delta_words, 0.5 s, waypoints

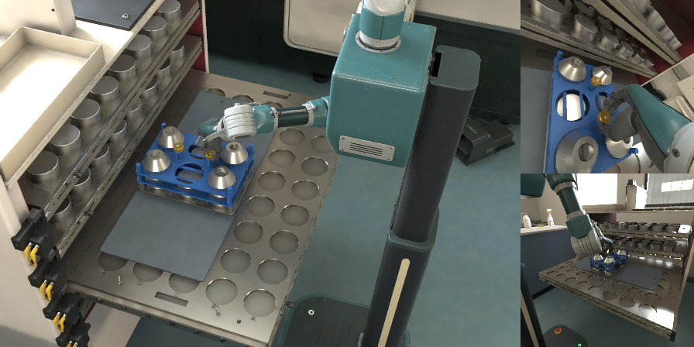R -122 1249 1240, -4 100 4, -60 -6 80, 20, tips 15 29 124, 24 64 125, 7 64 125, -10 42 56, -22 42 51. Base. Camera 1394, 1 73 68, 100 -1 0

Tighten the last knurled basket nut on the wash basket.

R left 1 up 2 cw 18 open 5t499499500i500502500m500503500r500500501l500500500 B500500500
